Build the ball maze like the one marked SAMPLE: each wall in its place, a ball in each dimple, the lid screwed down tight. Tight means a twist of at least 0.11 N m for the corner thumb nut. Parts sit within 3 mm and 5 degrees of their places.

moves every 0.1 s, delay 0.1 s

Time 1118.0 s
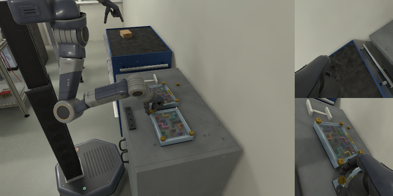C536 R504650421500600500563500578024t514527624i524567626m506566625r490540563l479540558e419627396 L444587576500600500406500467071t515512623i515396624m506456574r490459566l479461560e347558589

Rr500500501l500500501
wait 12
R501499500t501502500i500497500m500497500
R502499500t501505500i500495500m500495500
Ri500495500m500495500
Rt500504500i500494500m500495500
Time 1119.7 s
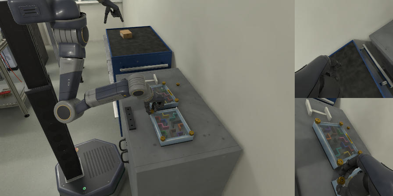C536 R505650422500600500563500578016t515530624i524562626m506562625r490540566l479539560e420627395 L444587576500600500406500467071t515512623i515396624m506456574r490459566l479461560e347558589

Rt500499500i500494500m500495500
Ri500499500m500495500
Rt500508498i499496498m500497498l500500499
Rt502522493i498491496m500493495r500500498l500500498
Rt503532487i497485494m499488493r500500497l501500497
R499500499t504532486i497484494m499486493r500500497
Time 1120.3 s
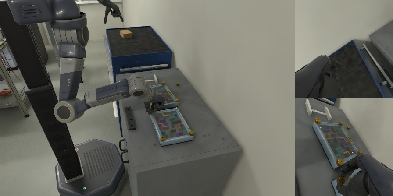C536 R505650422500600500563500578011t515532624i524559625m506559625r490540565l479539558e420627395 L444587576500600500406500467071t515512623i515396624m506456574r490459566l479461560e347558589

Rr500500497l501501497
Rt503530487i497483493r500500497
Rr500500497l500500498
Rr500500497l500500498
hold
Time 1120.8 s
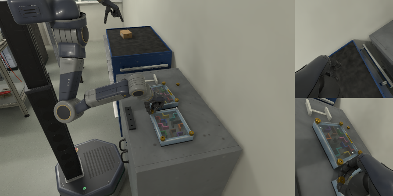C536 R505650422500600500563500578010t515533624i524559625m506558624r490540560l479540555e420627395 L444587576500600500406500467071t515512623i515396624m506456574r490459566l479461560e347558589

Rr500501497l500501498
hold
hold
Rr500501499l500501499
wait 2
R499500499500506500500r499501499l500500499
R499500499500511500500
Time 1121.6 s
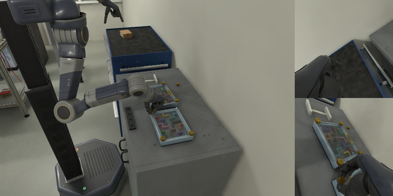C536 R505650422500600500563500578010t515533624i524559625m506558625r490542556l478542551e420627395 L444587576500600500406500467071t515512623i515396624m506456574r490459566l479461560e347558589

R499499500500508500500
hold
R500500499
hold
hold
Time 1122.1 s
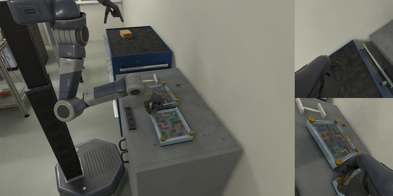C536 R505650422500600500571500571010t514533624i524558625m506558625r490542556l478542551e418629399 L444587576500600500406500467071t515512623i515396624m506456574r490459566l479461560e347558589

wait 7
Rt505531486r500501500
hold
hold
hold
R500500499500506500500
R500500499500511500500e496507517
R500500499500508500500e497505514
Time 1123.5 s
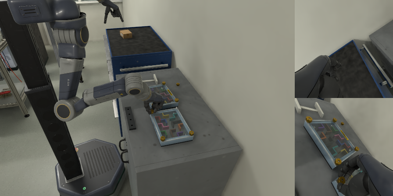C536 R505650422500600500575500566010t514533624i524558625m506558625r490543556l478542551e418629400 L444587576500600500406500467071t515512623i515396624m506456574r490459566l479461560e347558589

hold
R500500499
hold
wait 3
Rt506531486
hold
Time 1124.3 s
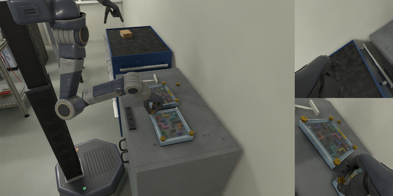C536 R505650422500600500578500563010t514533624i524558625m506558625r490543556l478542551e417630404 L444587576500600500406500467071t515512623i515396624m506456574r490459566l479461560e347558589

hold
hold
hold
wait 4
R499500499500506500500
R499500499500511500500
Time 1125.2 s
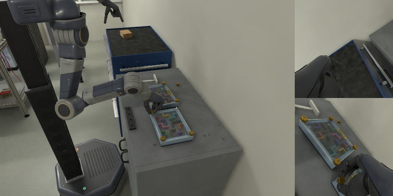C536 R505650422500600500578500563010t515533624i524558625m506558625r490543556l478542551e417630404 L444587576500600500406500467071t515512623i515396624m506456574r490459566l479461560e347558589

R499500499500508500500
hold
hold
hold
hold
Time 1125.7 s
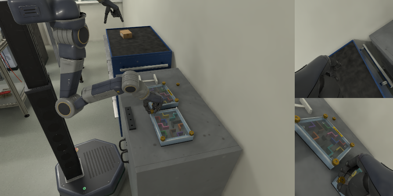C536 R505650422500600500584500554010t515533624i524558625m506558625r490543556l478542551e415631408 L444587576500600500406500467071t515512623i515396624m506456574r490459566l479461560e347558589

hold
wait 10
R500500499500506500500
R500499499500511500500
R500499499500508500500
hold
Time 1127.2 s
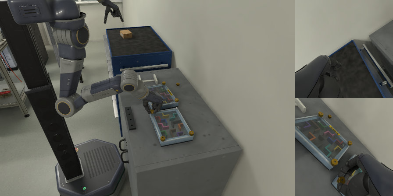C536 R505650422500600500589500546010t515533624i524558625m506558625r490543556l478542551e414632410 L444587576500600500406500467071t515512623i515396624m506456574r490459566l479461560e347558589

hold
hold
hold
hold
hold
hold
hold
hold
hold
hold
hold
hold
hold
Rt506531486m500487494
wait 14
R499499500500507500500
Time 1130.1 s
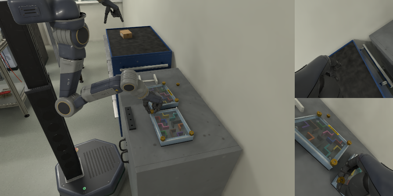C536 R505650421500600500589500546010t516533624i524558625m507558625r490543556l478542551e414632410 L444587576500600500406500467071t515512623i515396624m506456574r490459566l479461560e347558589

R499499500500513499500
R499499499500509499500
R499499499500503500500
hold
hold
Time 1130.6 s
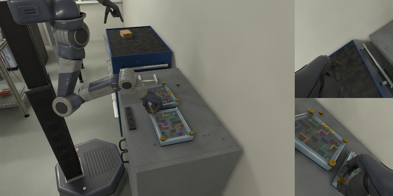C536 R505650421500600500594500534010t515533624i524558625m507559625r490543556l478542551e412631410 L444587576500600500406500467071t515512623i515396624m506456574r490459566l479461560e347558589

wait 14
R499499500500501500500
R499500499500507500500
R499500499500512500500t507531486m498486493
R499499499500509500500
hold
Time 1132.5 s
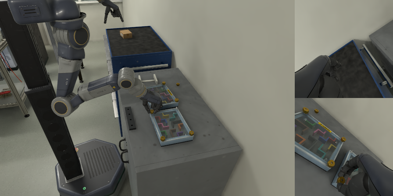C536 R505650421500600500597500524010t516533624i524558625m507559625r490543556l478542551e410631410 L444587576500600500406500467071t515512623i515396624m506456574r490459566l479461560e347558589

hold
hold
hold
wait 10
R499500499500507500500
R499500499500513500500
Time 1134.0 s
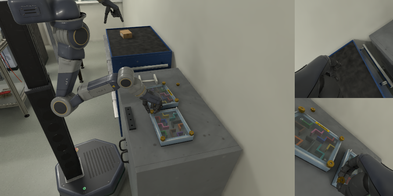C536 R505650421500600500598500522010t516533624i524558625m507558625r490543556l478542551e409630410 L444587576500600500406500467071t515512623i515396624m506456574r490459566l479461560e347558589

R499499499500510500500
hold
hold
hold
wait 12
R500500499500507500500
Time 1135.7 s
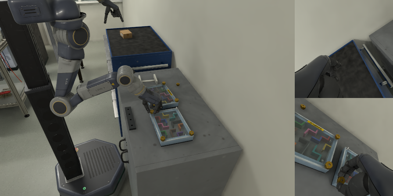C536 R505650421500600500599500511010t516533624i524558625m507558625r490543556l478542551e409630410 L444587576500600500406500467071t515512623i515396624m506456574r490459566l479461560e347558589

R500499500500513500500
R499499500500510500500
hold
hold
hold
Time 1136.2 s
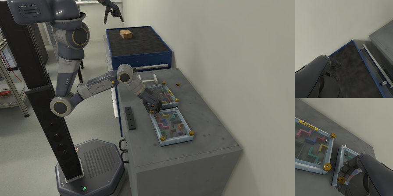C536 R505650422500600499600500498010t516533624i524558625m507558625r490543556l478542551e409630410 L444587576500600500406500467071t515512623i515396624m506456574r490459566l479461560e347558589

hold
hold
hold
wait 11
R500500499501507500500
R500500499501513500500
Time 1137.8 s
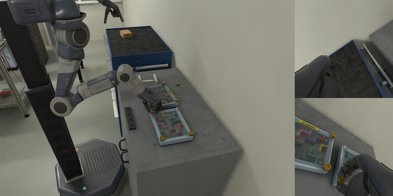C536 R505650422500600499600500498010t516533624i524558625m507558625r490543556l478542551e409630410 L444587576500600500406500467071t515512623i515396624m506456574r490459566l479461560e347558589

R499499499500509500500t506531486i497485494
hold
hold
hold
hold
hold
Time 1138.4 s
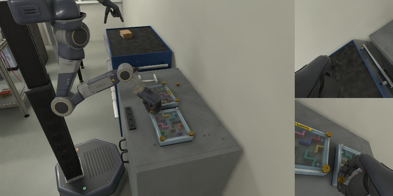C536 R505650422500600500599500486010t515534624i525559625m507558625r490543556l478542551e409631411 L444587576500600500406500467071t515512623i515396624m506456574r490459566l479461560e347558589

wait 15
Rt507530486i496484493
hold
hold
hold
hold
Ri494482492m499488494
hold
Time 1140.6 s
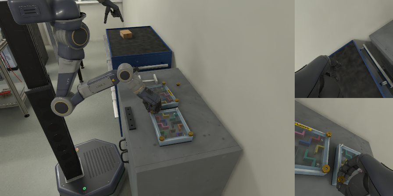C536 R505650422500600500599500486009t517534624i525560626m506557624r490543556l478542551e409631411 L444587576500600500406500467071t515512623i515396624m506456574r490459566l479461560e347558589

hold
hold
hold
R499500498500501500500
hold
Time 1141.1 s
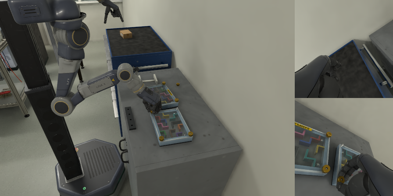C536 R505650422500600500599500487009t517534624i523561626m506557624r490543556l478542551e409631411 L444587576500600500406500467071t515512623i515396624m506456574r490459566l479461560e347558589

Rt504530487m499489495
hold
hold
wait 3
Rt503521492i499486495m501493497
Rt501506498i500496499m500498499
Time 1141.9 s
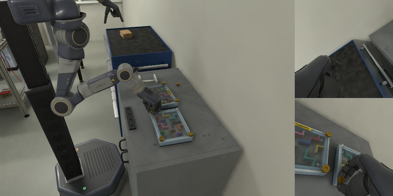C536 R505650421500600500599500486009t516534624i523560626m504557625r490543556l478542551e409631411 L444587576500600500406500467071t515512623i515396624m506456574r490459566l479461560e347558589

Rt500499500i499501500m500501500
Rt500498500i499503500m499502500
Rt500497500i499503500m500503500
Rt500496500i499504500m500505500
Rt500493500i500507499m501510500r500499502l500499501
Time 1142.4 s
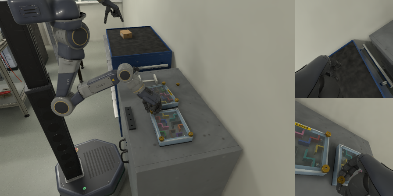C536 R505650421500600500599500486017t516530624i523565626m504561625r490543556l478542551e409631411 L444587576500600500406500467071t515512623i515396624m506456574r490459566l479461560e347558589

Ri501505499m501508500r500498506l501498505
Rt500497500m502505500r500499505l500498504
Ri501500500r500497504l501499506
Rr500498504
Rl501500504
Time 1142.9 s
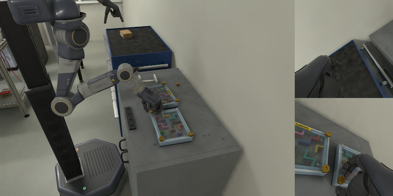C536 R505650421500600500599500486029t515525624i524569625m506569625r490539563l479539557e409631411 L444587576500600500406500467071t515512623i515396624m506456574r490459566l479461560e347558589

Rl500500502
Rr500501501
Rr500501501
Rr500501501
hold
Rr500500501
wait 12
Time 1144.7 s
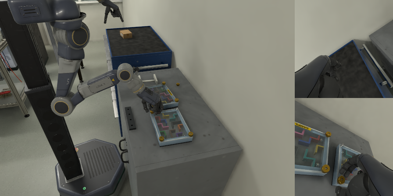C536 R505650421500600500599500486029t515525624i524569625m506569625r490540566l478539559e409631411 L444587576500600500406500467071t515512623i515396624m506456574r490459566l479461560e347558589

hold
hold
hold
hold
hold
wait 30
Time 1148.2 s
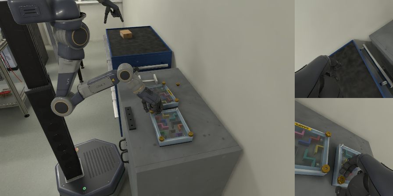C536 R505650421500600500599500486029t515525624i524569625m506569625r490540566l478539559e409631411 L444587576500600500406500467071t515512623i515396624m506456574r490459566l479461560e347558589

hold
hold
hold
hold
hold
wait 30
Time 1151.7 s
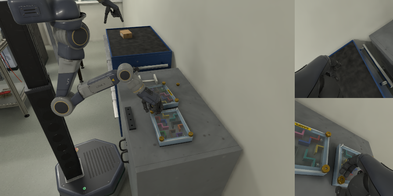C536 R505650421500600500599500486029t515525624i524569625m506569625r490540566l478539559e409631411 L444587576500600500406500467071t515512623i515396624m506456574r490459566l479461560e347558589

hold
hold
hold
hold
hold
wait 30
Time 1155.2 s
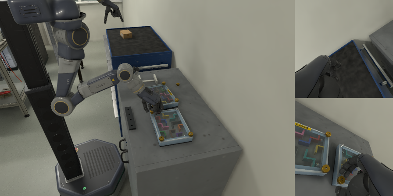C536 R505650421500600500599500486029t515525624i524569625m506569625r490540566l478539559e409631411 L444587576500600500406500467071t515512623i515396624m506456574r490459566l479461560e347558589

hold
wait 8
R499496499m500501500
R499492500
R500487500
R501484501500499500500t500499500i500501500
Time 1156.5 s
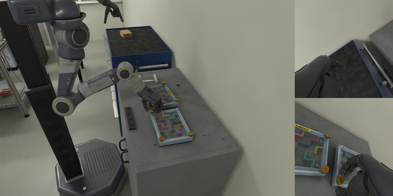C536 R505647422500600500599500486029t515525624i524569625m506569625r490540566l478539559e411632413 L444587576500600500406500467071t515512623i515396624m506456574r490459566l479461560e347558589

R506483509500497500500
R512485520500495500500
R517489529500493500500
R519494535500492500500
R520496537500492500500
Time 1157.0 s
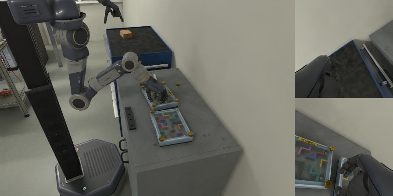C536 R512640434500600500600500496030t515524624i524570625m506569625r490540566l478539559e424635430 L445587576500600500406500467071t515512623i515396624m506456574r490459566l479461560e347558589

R521497538500492500500
R521498538500491500500
R520499537500491499500t500499500m500501500
R520499536500492499500e516493528
R521499537500492500500
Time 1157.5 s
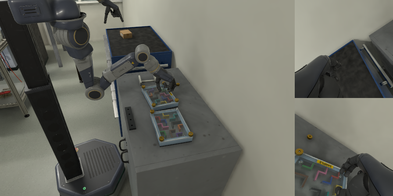C536 R523640453500600500599500511031t515524624i524570625m506570625r490540566l478539559e434633444 L444587576500600500406500467071t515512623i515396624m506456574r490459566l479461560e347558589

R521500537501492500500
R521500535501492499500i500501500
R522501536500491499500
R522502537500491499500
R521503536501492500500
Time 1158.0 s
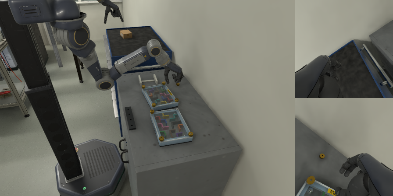C536 R536640476500600499596500528032t515523624i524571625m506570625r490540566l478539559e445626459 L444587576500600500406500467071t515512623i515396624m506456574r490459566l479461560e347559589

R520505535501492500500m500501500
R519509535500492499500
R518514533500492499500
R512519523501495499500
R505521510501498499500
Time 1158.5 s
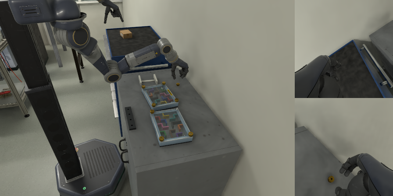C536 R546647495500600499591501541033t515523624i524571625m506571625r490540566l478539559e453621465 L444587576500600500406500467071t515512623i515396624m506456574r490459566l479461560e347559589

R500514502
hold
hold
hold
hold
hold
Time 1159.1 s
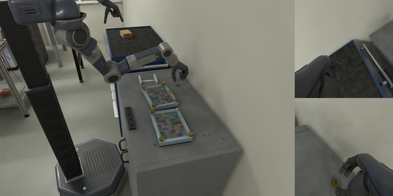C536 R547650495500600500591500542033t515523624i524571625m506571625r490540566l478539559e452622464 L444587576500600500406500467071t515512623i515396624m506456574r490459566l479461560e347559589

hold
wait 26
R499506499
R498513499i500501500
R498514499t500504500i499498500m500498500r500500499
R498512499t500502500i500497500r500501500
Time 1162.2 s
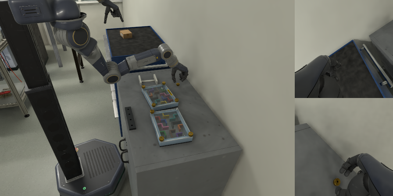C536 R546653495500600500591500542033t515523624i524571625m506571625r490540566l478539559e452622463 L444587576500600500406500467071t515512623i515396624m506456574r490459566l479461560e347559589

R499510499t500505500i500498500r500500499
R499507499t501513497i499494499m500494498r500500498l500500498e498499502
R499504498t500502500i500499500m500499500r500499500l501500500
R499502499t499496501m500500501r500500501
Rl500500501
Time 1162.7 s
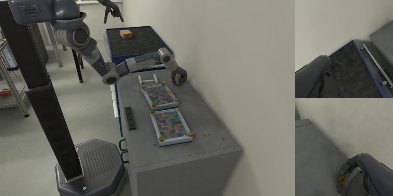C536 R546658496500600500591500542018t516533623i523566625m506566624r490540565l479539558e450623463 L444587576500600500406500467071t515512623i515396624m506456574r490459566l479461560e347558589

hold
Rt500498500i500501500
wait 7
Rt500502500m500498500
Rt500505500i500496500m500495500
Rm500495500
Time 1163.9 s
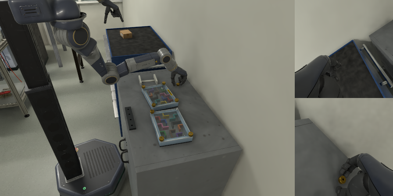C536 R546658496500600500591500542027t515526624i524568625m506568625r490540566l478539559e450623462 L444587576500600500406500467071t515512623i515396624m506456574r490459566l479461560e347558589

Rt500505500i500496500m500495500
Rt500504500i500496500m500495500
Rt500504500i500496500m500494500
Rt500499500i500496500m500499499
Ri500496500m500500499
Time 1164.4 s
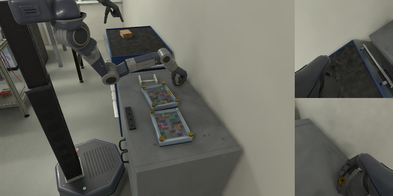C536 R546658496500600500591500542015t515531625i524561625m506561626r490540566l478539559e450623462 L444587576500600500406500467071t515512623i515396624m506456574r490459566l479461560e347558589

Ri500496500
Ri500495500
Rt500504500i499500500m500499500
Rt501509498i499499499m500497499r500500498l500500499
Rr500500497l501500497
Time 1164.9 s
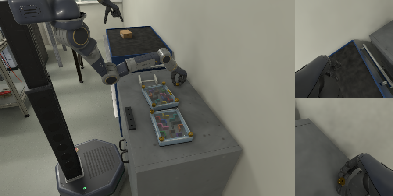C536 R546658496500600500591500542015t515530625i524558626m506561625r490540566l478539559e450623462 L444587576500600500406500467071t515512623i515396624m506456574r490459566l479461560e347558589

Ri500497499m500497499r500500497
Ri499495498m500496498r500500497l501501497
Rt500508498m499495498r500500497
Rt500509497i499495498r500500497l500500498
Rr500500497l500500498
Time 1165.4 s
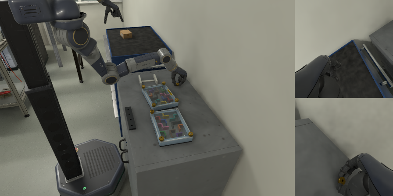C536 R546658496500600500591500542013t515532624i523559625m506560625r490540561l479540555e450623462 L444587576500600500406500467071t515512623i515396624m506456574r490459566l479461560e347558589

Rl500500498
Rr500501497l500501498
hold
hold
Rt501509498r500501499l500501498
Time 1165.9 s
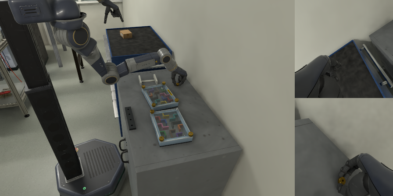C536 R546658496500600500591500542012t515532624i524559625m506560625r490541557l479541552e450623462 L444587576500600500406500467071t515512623i515396624m506456574r490459566l479461560e347558589

hold
hold
Rr499501499
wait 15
Rt500509498r500501500
hold
